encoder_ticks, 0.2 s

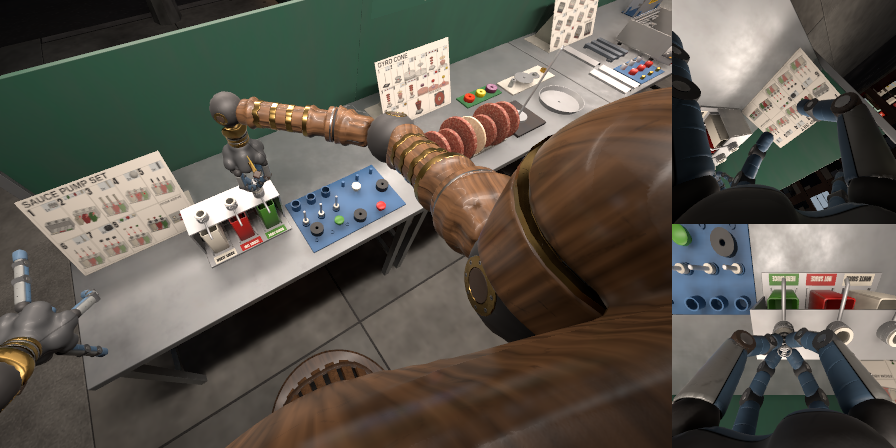R joints 25 64 -83 75 63 -89 1, 765 -88 1019, -1 0 -100, 68 74 -1, 15, tips 0 -16 179, 17 -1 178, 0 18 179, -17 0 179. L joints 100 77 -125 133 9 -46 -23, 570 440 1082, 75 2 -66, -3 100 0, 57, tips 0 39 179, 146 0 158, 0 -38 179, -145 0 158. Torso joints 544. Base. Camera 96 -30 1772, 45 -25 -86, -48 -88 0
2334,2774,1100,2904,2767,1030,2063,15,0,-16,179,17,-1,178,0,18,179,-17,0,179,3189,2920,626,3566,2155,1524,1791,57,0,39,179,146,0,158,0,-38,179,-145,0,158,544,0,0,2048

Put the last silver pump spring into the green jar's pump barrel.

2332,2764,1091,2892,2758,1049,2059,2,0,-17,179,18,-1,178,0,19,179,-18,0,179,3189,2919,626,3565,2154,1524,1791,58,0,39,179,146,0,158,0,-39,179,-146,0,158,544,0,0,2048
